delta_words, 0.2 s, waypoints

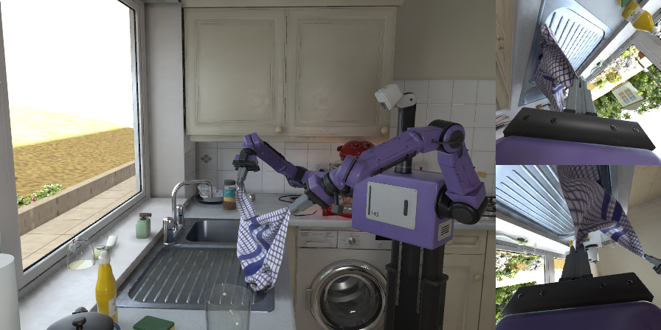R -32 324 1637, -25 70 -67, 93 -2 -37, 2. L 142 321 1204, -71 61 35, -70 -62 -35, 2. Camera 634, 0 15 99, 100 0 0

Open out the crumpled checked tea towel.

R right 48 up 49 away 23 tipnear 5 ccw 4 tipleft 2 close 2 L right 24 up 48 near 8 tipnear 10 cw 7 tipleft 2 close 2
